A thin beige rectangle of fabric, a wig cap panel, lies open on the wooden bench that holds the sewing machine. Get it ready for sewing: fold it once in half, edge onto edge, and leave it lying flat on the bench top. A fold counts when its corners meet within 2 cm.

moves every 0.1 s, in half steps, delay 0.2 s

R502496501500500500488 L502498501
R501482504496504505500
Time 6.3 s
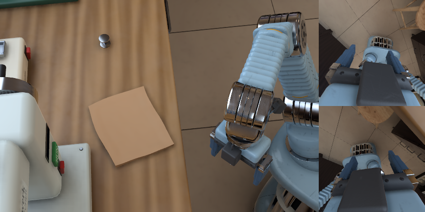C559 R529744359500600500424500565094e558721425 L606737294500600500424500565094e661720335

R498458506492512514477
R495438511487518521500 L501496502
R488432513486520525488
R479432515486522525500
R470438516486522527488
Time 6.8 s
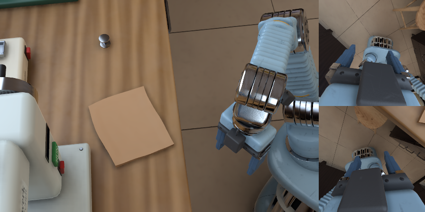C559 R528735361489599494431497572064e559720426 L606737294500600500424500565094e661720335

R456444516486522527500
R441450518486522527488
R422464519486522527500
R403478519486520525500
R391490518490516520500
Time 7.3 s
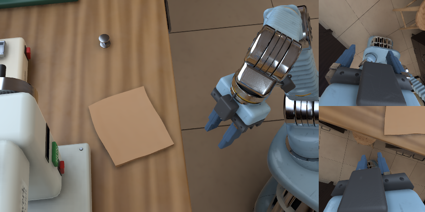C559 R516721365464592486448493585034e561720428 L606737294500600500424500565094e660720335

R387500515492510514500
R403506511495506511500
R425506507
R456504502
R481502501
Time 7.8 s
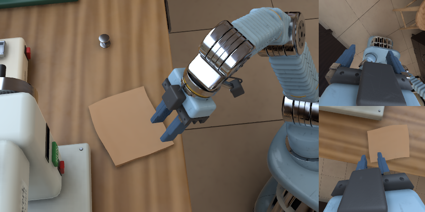C559 R489720368450585484459493591034e557721426 L606737294500600500424500565094e661720335

R498498501
hold
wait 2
R502496501
R504494501
hold
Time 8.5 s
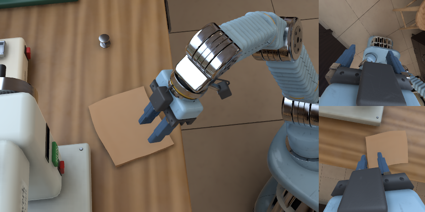C559 R485721368449585484459493591034e555722424 L606737294500600500424500565094e661720335

hold
R501500498
R493516490500502500500
R483534480
R480544477
R483546478
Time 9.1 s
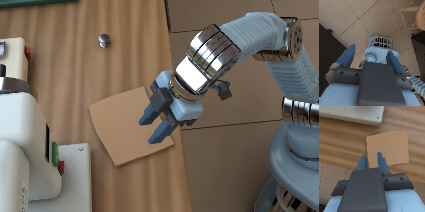C559 R485722367449585484459493591034e555722424 L606737294500600500424500565094e660720335

R491536487
R496526493
R499514498
R500506500
R501500502500502500500
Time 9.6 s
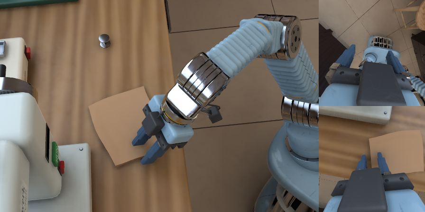C559 R481733362449585484460493591034e554722426 L606737294500600500424500565094e661720335

hold
R501500502500500500500
hold
hold
R498500506500500500492
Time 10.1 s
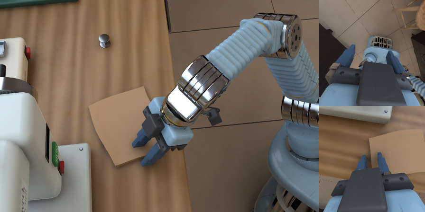C559 R480734362449584484460493591034e554722427 L606737294500600500424500565094e661720335

R497500510500500500483
R497500512
R498500508501500498493
R497500510
R497500510500500500495
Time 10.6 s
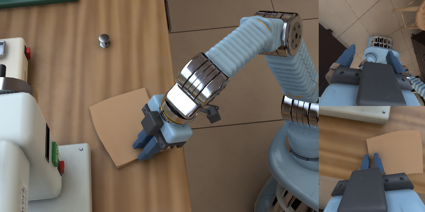C559 R480734363449584484460493591016e555722428 L606737294500600500424500565094e660720335

R497500512500500500495
R497500512
hold
hold
R499498502500500500490
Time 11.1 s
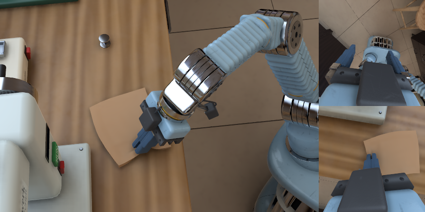C559 R479734366449584484460493591004e555722429 L606737294500600500424500565094e660720335

R499494502
R499484504
R500472506
R498462514493500496500
R495458517487500494500
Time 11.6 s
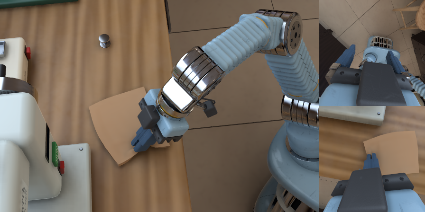C559 R478733366449585484460493591003e554722428 L606737294500600500424500565094e660720335

R494472513490500497500
R498488506
hold
hold
hold
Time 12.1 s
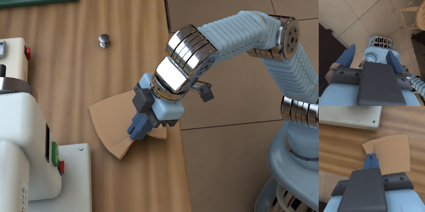C559 R477726369451585479460500592003e553723426 L606737294500600500424500565094e661720335

R498472514492502498500
R492452527487502494500
R486456540483500493500
R481472544479500492500
R479484550476500491500
R480496553476500489500
